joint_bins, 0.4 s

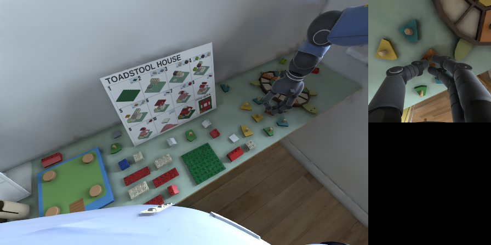R joints 114 44 -127 114 -65 8 -118, 693 -279 32, -1 0 -100, 9 -100 0, 0, tips 0 -13 176, 15 13 178, -15 6 176. Torso joints 607. Base. Camera 127 10 612, 56 13 -82, 22 -97 -1

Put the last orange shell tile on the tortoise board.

130 128 129 128 126 131 128 0 128 128 128 128 127 128 128 128 128 128 128 128 128
